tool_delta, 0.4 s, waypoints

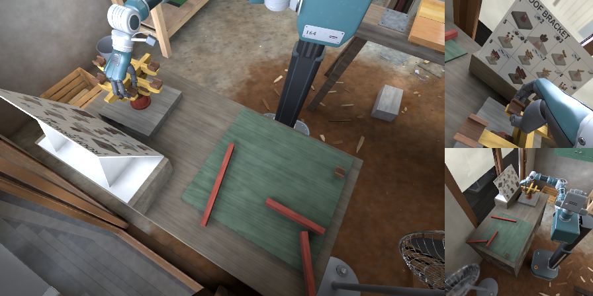R -327 643 573, 0 100 -1, -44 -1 -90, 30, tips 15 24 124, 24 68 126, 6 68 125, -10 43 56, -22 42 51. Base. Camera 1707, 0 88 47, 100 0 0

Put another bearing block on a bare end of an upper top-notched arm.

R500500492501499501486t501511498i499494498m500495498r500499500l501499500 B499500500
